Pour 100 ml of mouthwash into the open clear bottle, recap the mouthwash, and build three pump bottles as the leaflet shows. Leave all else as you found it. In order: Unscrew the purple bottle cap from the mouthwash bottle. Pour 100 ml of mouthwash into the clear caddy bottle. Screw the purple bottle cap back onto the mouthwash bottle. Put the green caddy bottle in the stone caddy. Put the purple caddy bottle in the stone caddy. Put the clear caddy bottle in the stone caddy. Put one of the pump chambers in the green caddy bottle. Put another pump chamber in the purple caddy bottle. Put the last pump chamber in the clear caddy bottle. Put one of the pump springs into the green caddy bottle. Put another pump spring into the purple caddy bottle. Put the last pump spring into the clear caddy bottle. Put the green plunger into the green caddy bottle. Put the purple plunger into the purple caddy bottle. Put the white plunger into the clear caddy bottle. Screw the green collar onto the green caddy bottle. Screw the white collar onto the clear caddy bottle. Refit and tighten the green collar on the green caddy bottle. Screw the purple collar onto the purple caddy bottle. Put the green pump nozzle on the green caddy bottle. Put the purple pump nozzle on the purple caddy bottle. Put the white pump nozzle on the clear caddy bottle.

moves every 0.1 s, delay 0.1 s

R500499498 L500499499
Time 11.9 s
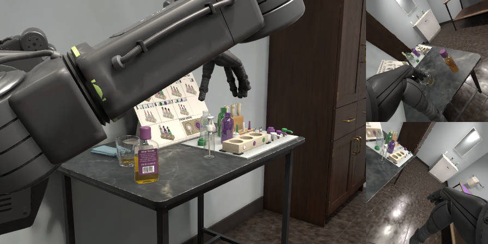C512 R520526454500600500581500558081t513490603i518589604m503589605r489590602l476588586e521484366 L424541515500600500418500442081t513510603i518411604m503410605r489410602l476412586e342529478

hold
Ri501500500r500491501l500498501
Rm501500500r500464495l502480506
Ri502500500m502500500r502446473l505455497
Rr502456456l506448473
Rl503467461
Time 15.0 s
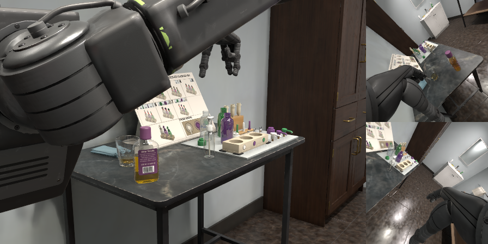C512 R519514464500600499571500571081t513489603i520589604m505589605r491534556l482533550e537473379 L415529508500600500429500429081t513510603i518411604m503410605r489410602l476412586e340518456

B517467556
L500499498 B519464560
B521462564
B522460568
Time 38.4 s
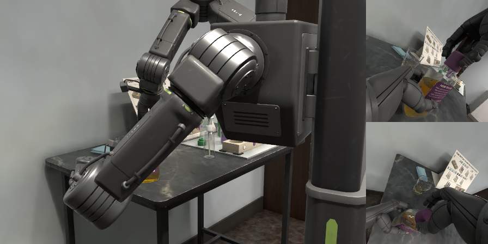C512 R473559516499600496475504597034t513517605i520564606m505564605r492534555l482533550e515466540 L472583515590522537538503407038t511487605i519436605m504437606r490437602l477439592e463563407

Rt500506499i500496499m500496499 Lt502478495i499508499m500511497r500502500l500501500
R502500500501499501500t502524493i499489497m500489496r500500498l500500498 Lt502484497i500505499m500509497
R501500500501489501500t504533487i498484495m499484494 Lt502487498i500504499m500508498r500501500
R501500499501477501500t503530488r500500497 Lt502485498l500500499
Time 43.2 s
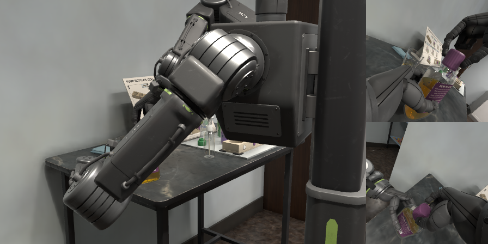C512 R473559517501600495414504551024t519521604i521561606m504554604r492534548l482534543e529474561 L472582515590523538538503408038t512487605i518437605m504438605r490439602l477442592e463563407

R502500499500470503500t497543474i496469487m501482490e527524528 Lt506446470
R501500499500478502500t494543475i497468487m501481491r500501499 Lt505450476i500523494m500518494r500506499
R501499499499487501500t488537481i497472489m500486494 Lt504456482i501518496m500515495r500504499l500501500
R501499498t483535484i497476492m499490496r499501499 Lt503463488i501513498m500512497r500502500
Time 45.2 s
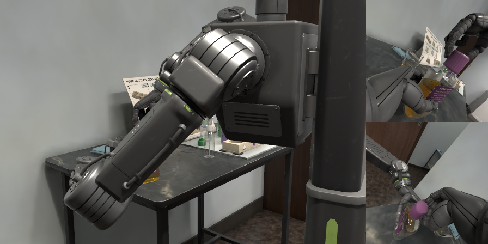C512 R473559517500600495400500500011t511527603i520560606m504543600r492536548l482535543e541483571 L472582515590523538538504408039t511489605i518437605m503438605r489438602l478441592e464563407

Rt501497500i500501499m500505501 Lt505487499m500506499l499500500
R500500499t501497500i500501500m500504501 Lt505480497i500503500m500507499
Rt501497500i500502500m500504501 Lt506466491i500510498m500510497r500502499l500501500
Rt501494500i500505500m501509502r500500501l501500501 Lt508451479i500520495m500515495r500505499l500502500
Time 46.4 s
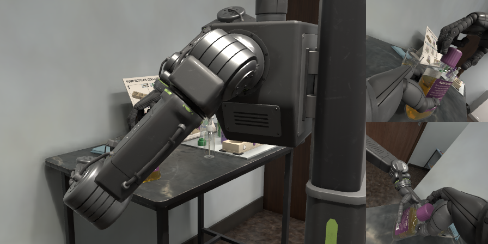C512 R473559517500600494400500500047t512510605i520569605m506570605r492533554l482532548e541483571 L472583515590523538538503407038t516486605i517435605m503437606r489439602l477443592e463563407

R501500499500534498500r500501501l500500501 Lt495486498i501505500m501508498r500501500
R501500499500551497500e461499480 Lt496488498i501503500m501507498l501500500
R501500498500563496500l500500501e448483464 Lt499480496i500504499m501508498
R500499498501569496500r500500501e443463444 Lt502468492i500511498m500511497r501503499l500500499
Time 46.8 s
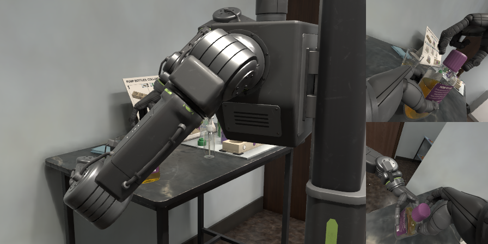C512 R473559517501600493408503538046t512510605i520569605m506569606r492534555l482532549e531482566 L472583515590523538538503407040t512489605i518436606m503438606r489438603l478441592e463563407

R501499498502571496500l500501501e445451428 Lt505453480i499520494m500516494r501506499l500501500
R501498499503569497500e454454426 Lt507444468i499528491m501520492r501508498l500502500
R501497500503551498500 Li499528490m501521492l500503500
R501497500502530499500e484485468
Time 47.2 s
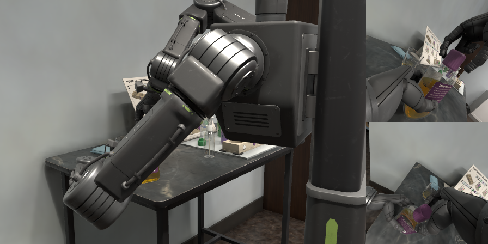C512 R473559517501600493459507591046t512510605i520569605m506569606r492534556l482533550e517469546 L472583515590522537538503407037t513486605i517436605m503437606r489438602l477441592e463563407

Lt505449474i501526492m501520493r500507498l501503499
Lt503455480i501522494m502518494r501506499
Lt501462486i501518496m502515495r501504499l501502500
Lt499470491i500512498m501513496r501503499l501501500
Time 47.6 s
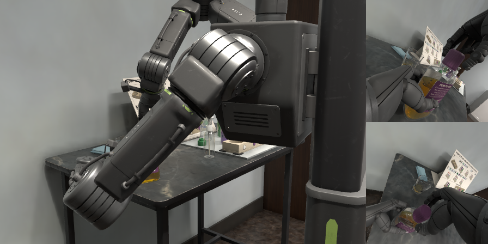C512 R473559517500600494476506597046t512510605i520569605m506569606r492534556l482533550e515467542 L472583515590523537538503407038t513487605i517436605m503437606r489438602l477441591e463563407

R500500499t500505500i500494500m500495500 Lt498478495i501508499m500510497r500502500l501500500
R498500498502499498500t500510500i500490500 Lt497486498i501504500m500508498r500501500
R498500498t500506500i500495500m500494500 Lt498488498i500502499m501507498
R498500498502500498500t500499500i500495500m500494500 Lt499486498m501507498l500500501
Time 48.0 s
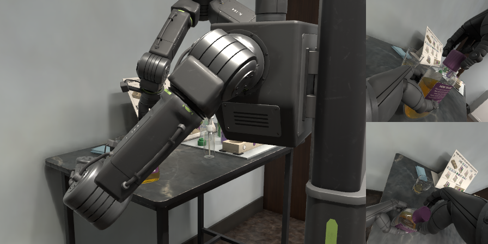C512 R473559517501600495475505597036t512515605i520562605m506564606r492534556l482533550e514467541 L472583515590522538538503407040t512488605i518435606m503437606r489438602l478440591e463563407

Rt501505499m500497499 Lt500476495i500509499m501510498r500502499
Rt502524493i499489497m499491496r500500498l500500498 Lt503460486i500518496m501515495r500504499l500501500
R501499500500494500500t505542481i498481493m499483492 Lt507446471i499528491m501520492r500507498
R501499501500482501500t506544476i498477491m499480491r500500497l501500498 Lt507445468i499530490m501522491
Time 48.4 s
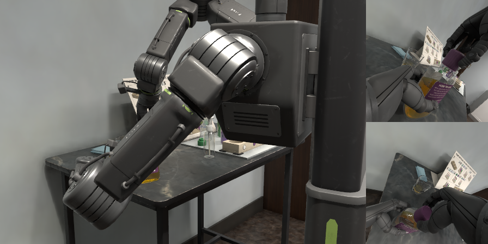C512 R472559516503600497476504597027t512520604i520559605m505559604r492534555l482533549e514467540 L472583515590522537538503407038t513487605i518435605m504436606r489437602l478440592e463563407

R502499501500472501500t506538482i498479493m499483493l501501498 Lr501508498l500503499
R502499500499466502500i497477493m499481493r500500498 Lt505448471i500529491m500521492r501507499
R502499500499470502500t502531487i496482495m500486495r500500498l500500498e516496514 Lt503452477i500525493m500519493r501506499
R501499499499480501500t498524492i497486496m501490497r500500498l500500498 Lt501459483i500521495m500517494r501505499
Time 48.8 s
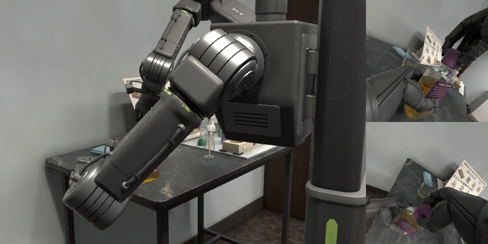C512 R472559516503600497449504586024t517521604i521559605m504557604r492534552l483534547e518466545 L472583515590522538538503408037t514486605i517435605m503437606r489438602l477441591e463563407

R501499499t494515496i498490498m502495499r499500498 Lt500466488i500516496m501515495r500504499l501501500
R500499499500496500500t491511497i499492498m501498499r499500498l500500498 Lt498474493i500511498m501512496r500502500
Rt490507498i499494499m501500500r500500498 Lt497483496i500506499m501510497r500501500l501500500
Rt491506499i499495499m501501500r500501498l500500498 Lt496486498i500504500m501508498
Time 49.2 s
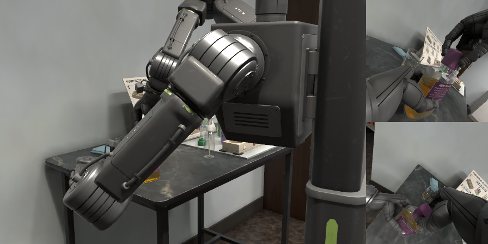C512 R472559516503600497439504579026t518520604i520560606m505557604r492533550l482534545e520466546 L472582515590522538538503408039t513487605i518435605m503437606r489438602l478441591e463564407

Rt495504499i500497499r500501499 Lt496487498i500504500
Rt500502500i500499500m500499500r500500501l500500501 Lt498477495i500508499m501510497l499500500
Rt504501499i501502500l500500501 Lt501461486i500518496m501514495r501504499l499501500
Rt503500499i500503500m499499499 Lt505447472i499527492m501520493r501506499l500502500
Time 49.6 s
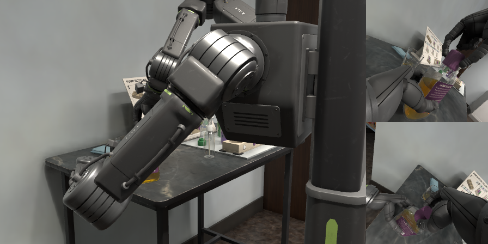C512 R472559516503600497438504579029t515518605i520559605m505560605r492534549l482534544e520466546 L472583515590523538538503408039t512488605i518435605m503437606r489438602l478441591e463563407

Rt502499499i500503500m500501499 Lt506445468i499529490m500521492r501507498l500503500
Rt501498500i500504500 Li499529490
Rt500494500i500506500m500505500r500500501l500500501 Lt506447471i500528491
Rt497492501i500507500m500509501r500500503l501499502 Lt505452476i501525493m502519493r500506499
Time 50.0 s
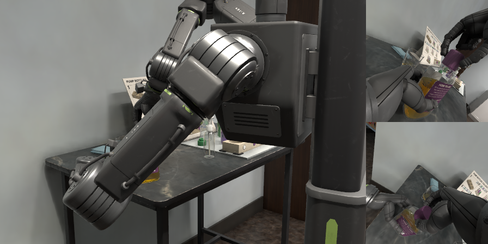C512 R472559516503600497438504579033t518517604i520563605m505561604r492534550l482534544e520466546 L472582515590523537538503407037t512486605i516436605m502437606r490438602l477441591e463563407

Rt496494500r500500503l501498503 Lt503458483i501521495m502517494r500505499l501502500
Rm501504500r500500503 Lt501465489i501516497m502515496r500503500
Rt498499500m501501500r500501503l500500501 Lt499474493i500511498m501512496l500501500
Rr500500502l500500501 Lt498483496i500506499m501510497r500501500
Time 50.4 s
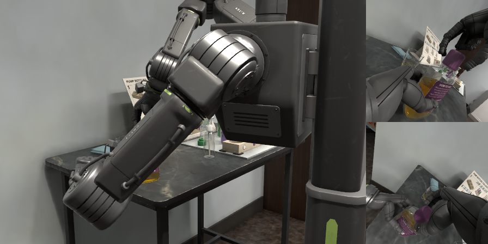C512 R472559516503600497438504579046t514510604i520569605m505569605r492534553l482532547e520466546 L472583515590522538538503407038t512487605i518435605m503437606r489438602l478441592e463563407

Rt499500500r500500502l500500501 Lt498486498i500504500m500509498l499500500
Lt499487498i500503500m500508498l500501500
Rl500500501 Lt501475495i500508499m500510497r500502499
Lt504458485i500517496m500514495r501504499l500502500
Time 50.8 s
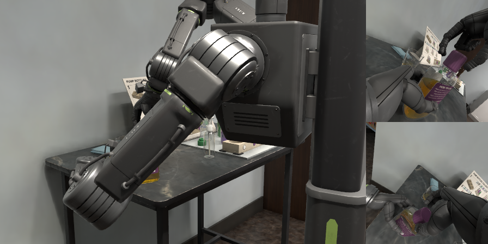C512 R472559516503600497438504579047t513510604i520569605m506569605r492534555l482532548e520466546 L472583515590523538538503407040t511489605i518436606m503437606r489437602l477440592e463563407

Lt508445470i499527491m501520492r501507499l500503500
Rl500501501 Lt508444468i499528490m501521492r501507499
Li499529490l500504500
R502500499501500501500t500506500i500494500m500495500 Lt506449473i500526492m501520493
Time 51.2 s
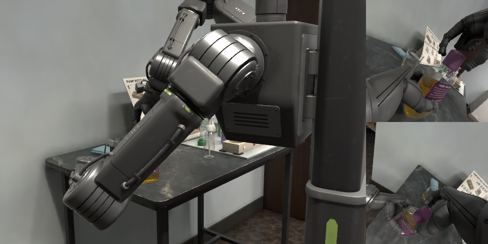C512 R472559516503600497438504579047t513510604i520569605m506569605r492534555l482532549e520466546 L472583515590523538538503407037t512486605i517436605m503437606r490438602l477440592e463563407

R502500497502500501500t500511500i500489500m500489500 Lt505454479i500523494m501518494r500506499l501503500
R502500496503500502500t500512500i500488500m500488500 Lt503461485i500518496m501516495r500505499
Rt500502500i500498500m500498500 Lt502468490i500513497m500514495r500504499l501502500
Rt501515496i499493498m499494497r500500499l500500499 Lt500477495i500509499m500511497r500502499l500501500
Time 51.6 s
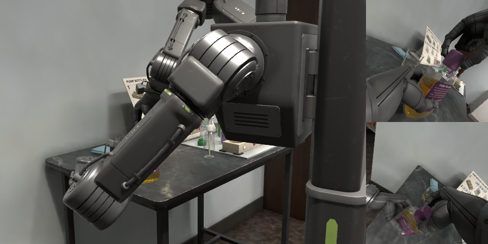C512 R472559516501600499438502579029t513518605i520559606m506560606r492534555l482533550e519465544 L472583515590523538538503407038t512487605i518436605m504437606r489438602l478441592e463563407

Rt504535485i498484494m499484492r500500498l500500498 Lt500484497i500505499m500509497r500501500
Rt507548470i497474489m499475487r500500497l501500498 Lt499487498i500503500m500508498l500500499
Rt506544474m499476489l501501498 Lt500485498
Rt504538480i497478493m501478491r500500498l501501498 Lt501474494i500510498m500511497r500502499l500501500
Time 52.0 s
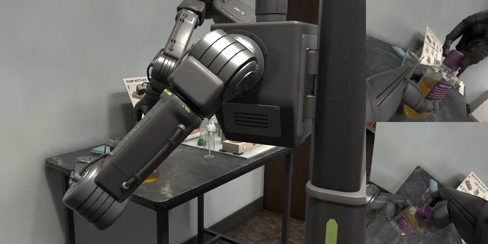C512 R472559516501600499438501579023t513523603i520558604m502560604r492534553l482533548e518465544 L472583515590522537538503407040t512488605i518435606m503437606r489437602l478440591e463563407

Rt505540477i498477491m503476489r500500498l500500498 Lt504458484i499520495m501516495r500505499l500502500
R501499500500495500500t506544472i498475489m501474487r500500498l500500498 Lt507445469i499529490m501521492r501507498l500503500
R501499500500485500500t505540478i497478491m500477489r500500498l500500498 Lt508445468i499529490l500503500
R502499500500477500500t504536482i498482493m503479491r500500498 Lm501521491l500504500
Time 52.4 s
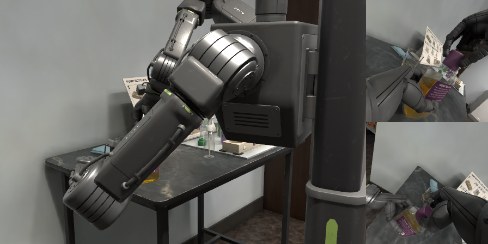C512 R472559515501600499436501577023t512522604i516557605m501559605r492534551l482534546e519465545 L472582515590522537538503407038t512486605i518436605m503437606r489438602l477440591e463563407

R502499500500472500500t506541477i501477491m503477489r500500498l500500498e517507525 Lt506449473i499527492m501520492
R502499499500470500500t503540478i499478492r500501498e520516533 Lt504454479i500523494m501518494r500505499l500502500
R502499499499469500500t500539479i499479492m500479490l500501499e524525540 Lt503460485i500518496m500515495r500504500
R502499499499468501500t498542476i499477491m500479490e527530541 Lt502468490i500513497m500513496r500502500
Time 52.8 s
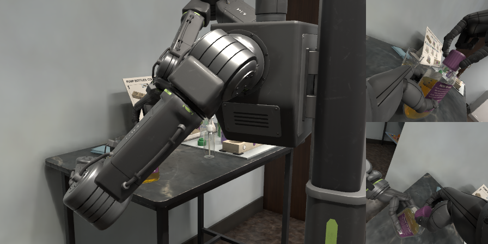C512 R472559515502600500416502554023t520522604i519558605m504558604r492534548l482534543e525469554 L472583515590523538538504408038t512487605i518436605m504437606r490438602l477441592e464563407

R502499500499468501500t496541476r499501499e529533540 Lt501476495i499508499m500510497r500501500l500501500
R502499500500473501500t493538478l500501499e524528531 Lt500483497i499504500m501508498
Rt490537480i500477491m500482491 Lt500486498i500502500
Rt488536481i501479492m499483492r500501499 Lt499488498i500502500m500506499
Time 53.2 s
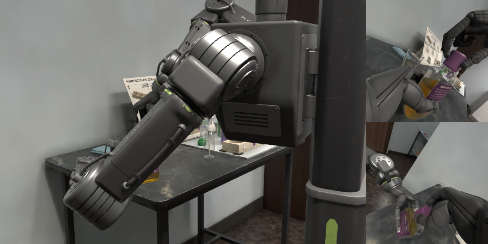C512 R473559516501600500403501525021t523524603i516557605m506557604r491535547l482535543e532478565 L472582515590523538539504408040t512489605i517436606m503438605r490438602l477442592e464563407

Rt487535482i501480493 Lt500478496i500506499m500507499
Rt486534482 Lt502463489i500514497m500511497r500502500l500501500
Rt486534483i501481493m500484493 Lt505448475i499524493m501517494r500505499l500502500
Rt488532483i500484494 Lt507444467i499529490m501520493r500506499l500503500
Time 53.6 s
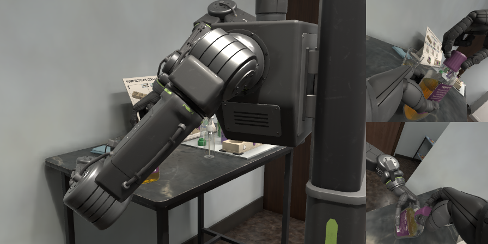C512 R473559515501600500402501521020t519524604i518555604m505558604r492536547l482535542e533478565 L472583515590523538539503408039t513488605i518435605m503437605r489438602l477442592e464563407

Rt489528487i499487496m500482493 Lt505446468i500530490r500507499
R501500500500496500500t505505499i500499501m500491498 Lt500449471i501533489m502522492l500501500
R501500500500491500500t506494506i501504504m500495500r500501499 Lt499452474i501531490m502521492r501506499l500499500
R501500500500486500500t505491506i501505503m500496500 Lt496457480i501526493m501519494r501505499
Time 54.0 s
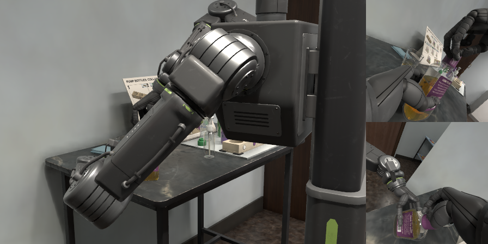C512 R472559515501600500402501519000t509545596i518542601m506550603r492536547l482535542e534478566 L472582516590523538538503408037t518484605i513434605m503436606r489439602l477443592e463563407

R501500500499483500500t503480508i502512504m500505502r500498506l501498505e514511511 Lt494464486i505521495m501516495r501504499
R501500500499485500500 Lt491472491i503517497m501514496r500503499
R501500501500490500500t501485504 Lt489480494i502512498m502511497r500502500
Rt498491501 Lt490483496i501509499r500501500
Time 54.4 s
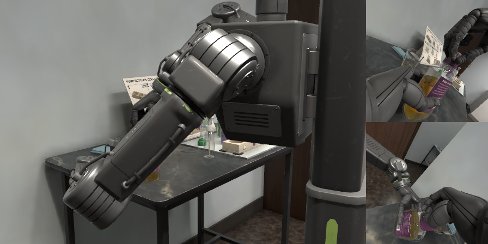C512 R473559515501600499400501502013t515528604i520553605m506554605r492534552l482533547e537481569 L472582515590523537538503407038t516486605i517434606m503437606r489439602l477442592e463563407

Rt497493501r500500502l500500501 Lt492486497i501507499m501509498
Rl500500501 Lt492478495i501511498m500511497
Rt495495501r500500502l500500501 Lt495464488i500518496m500514496r500503499l500501500
Rt495493500i500503500m500502500r500500502l500500501 Lt500449474i499528491m500519493r500506499l500502500
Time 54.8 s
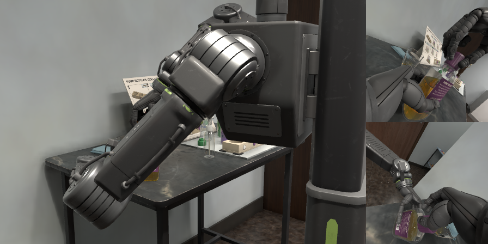C512 R473559515501600500400501499018t515524605i520554605m506555605r492534554l482533548e538481569 L472582515590523537538503407039t515487605i518434606m503437606r490439602l477442592e463563407

Rt495487499i500508500m500508500l500500501 Lt502445468i499531489m501521491r500507498
Rt495480499i500513500m500513500l500500501 Lm501522491
R501500501t497482498i500511500 Lt502447470
Rt500493500l500500501 Lt501450474i500527492m501520493r501506499
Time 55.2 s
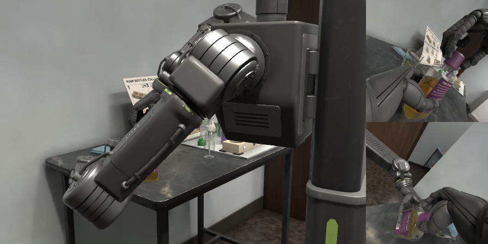C512 R472559515501600500400501500043t510509604i520564606m506564605r492534555l482533549e538481569 L472582515590522537538503407037t514486605i517435605m503437605r489439602l477442592e463563407

Rt502503501 Lt498456480i500523494m501518494r501505499l501501500
Lt496463486i501518496m501515495r501504499
Rt502505500 Lt494471491i501513498m501513496r500503499
Lt494480495i501508499m501510497r500502500l501501499
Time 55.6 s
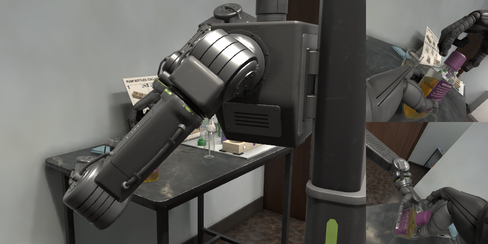C512 R473559516501600500400501500048t512508605i520568606m506568605r492534555l482533550e538481569 L472582515590522537538503407038t511487605i518436605m503437606r490438602l477441592e463563407

Lt497485498i500504500m500509498r500501500
R501500499500501500500 Lt500487498i500502500m500507498l501501500
R501499499500507500500 Lt502478496i499505499m500509498r500502499
R501499499500516500500 Lt505463489i499513497m500512496r500504499
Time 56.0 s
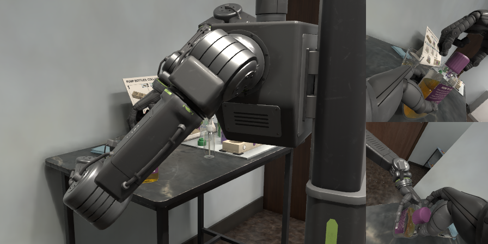C512 R473559516501600500400501500046t513510604i520568606m506568605r492534555l482533550e537481569 L472582515590522537538503407040t510489605i518436605m504437606r489437603l477440592e463563407

R501499499500534500500 Lt508449476i499523493m500518494r501506498l500503499
R501500499500551500500e461499478 Lt509444468i499528491m500521492r501507498
R501500498501563500500e449481459 Ll500503499
R500499498501569500500e445462437 Lt508446469l501504500
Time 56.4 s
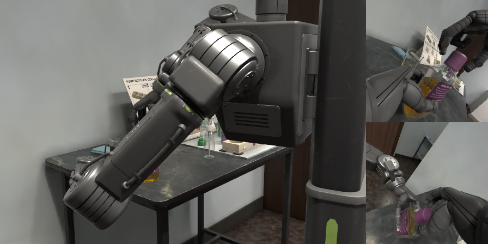C512 R473559516502600498408502538046t513510604i520568606m506568605r492534555l482533550e528480563 L472583516590522538538503407038t512486605i518436605m503437606r490438602l477441591e463563407

R500499499502571499500e449452422 Lt506450474i499525492m501519493r500506499
R500498499503569500500e458458422 Lt504456481i499521494m501517494r500505499l501502500
R501497500503551500500e473473442 Lt502463487i499517496m501515495r500503500
Lt501472492i500513498m501513496l500501500
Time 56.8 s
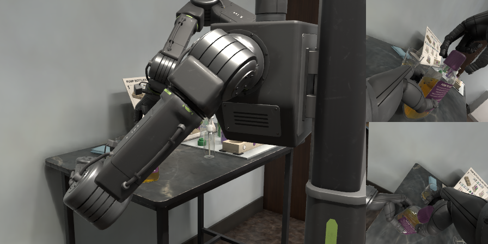C512 R472560515502600498459502591046t513510604i520568606m506568605r492534555l482533550e514467541 L472583515590522538538503407038t513486605i518435605m503437606r489438602l477441592e463563407

R502498500501512500500 Lt500480496i500508499m501510497r500502500l500501500
Lt499485498i500505500m501509498r500501500
R501500500 Lt499487498i500504500m500508498
Lt500480496i500507499m500509498
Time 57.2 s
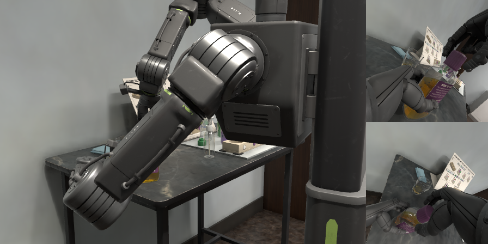C512 R473559515501600499475501597046t513510604i520568606m506568605r492534555l482533550e513466537 L472583515590522538538503407040t512488605i518435606m504437606r489438602l477441592e463563407

R502500502499500501500t500506500i500495500m500495500 Lt502465489i500514497m500513496r500503499l501502500
R504499505497501503500t500510500 Lt506450477i499524493m501518494r501506499l501503500
R505499506497501504500t500505500i500495500m500495500 Lt508445468i499529490m501521492r501508498
Rt500504500i500494500m500495500 Lt508445468l501504499
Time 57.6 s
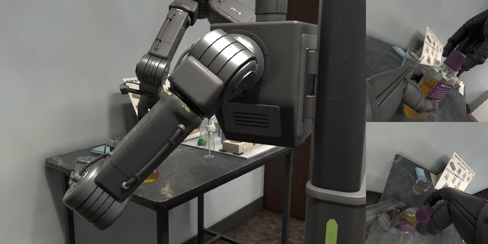C512 R473559516500600497476502597035t513516604i520564606m506564605r492534555l482533550e515466539 L472583515590522538538503407038t512487605i517436605m504437606r490438602l477441592e463563407

R503499502499500501500t500503500m500495500 Lt507447470
Rt501512498i499494499m499494498r500500499l500500499 Lt505451475i500526492m500519493r500506499
R501499499500493500500t503530489i498486495m499486494r500500497l500500498 Lt503457481i500521494m500517494r500505499l500502500
R501499499500482501500t505539481i497480493m499481491 Lt502464487i500517496m500515495r500504499l500501500
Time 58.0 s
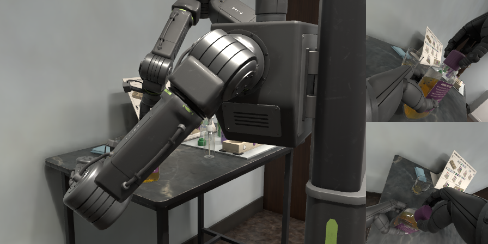C512 R473559517498600496476503597028t513520604i520560605m505560605r492534555l482533549e515465540 L472583515590522538538504407038t513486605i517436605m503437606r489439602l477442591e463563407

R501499500501472501500t504535484i498481494m499482493l501500498 Lt500472492i500512498m501512496r500503499
R502499500501466502500t502534485i498480494m500481493r500500498l501501498e516495514 Lt499481496i500507499m501510497r500501500
R502499500501470501500t499526490i498483495m500485495r500500498 Lt498485498i500505500m501509498l501501500
R502499499500480501500t495519494i499489497m501490497r500500498l500500498 Lt498488498i500504499m500508498r501500500
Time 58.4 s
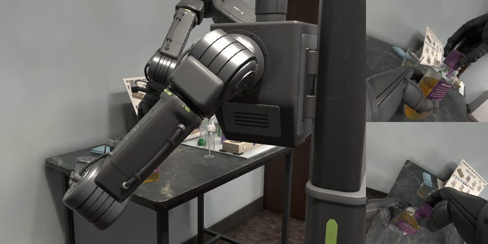C512 R473559517498600496449502586024t519522604i520559605m504558605r492534552l482534547e519464544 L472583515590522538538503408039t513488605i517435605m503437606r489438602l477442592e463563407

Rt490513496i499493498m501495498r500500498l500500498 Lt499481497i500506499r500501500
Rt490505499i500497500m501500500r500500498 Lt501468491i500512498m500511497r500502500l499501500
Rt493499500i500499500m501502500r500500498l500500498 Lt504453480i500521495m501516495r500504499
Rr500501500l500500501 Lt507444468i499529491m501520493r501507498l500503500
